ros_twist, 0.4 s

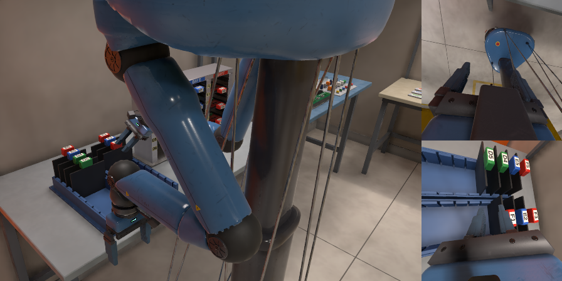R 572 -78 158, 37 57 -73, 88 4 48, 31. L 150 216 124, 0 0 -100, 0 -100 0, 94. Base. Camera -419 608 792, 56 -69 -45, -76 -65 5

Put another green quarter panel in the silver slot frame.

right_twist: {linear: {x: 0.035, y: 0.207, z: 0.067}, angular: {x: -0.13, y: 0.69, z: -0.07}}
right_gripper: {position: 0.031}
left_twist: {linear: {x: 0.000, y: 0.000, z: 0.000}, angular: {x: 0.00, y: 0.00, z: 0.00}}
left_gripper: {position: 0.094}
cmd_vel: {linear: {x: 0.000, y: 0.000}, angular: {z: 0.000}}
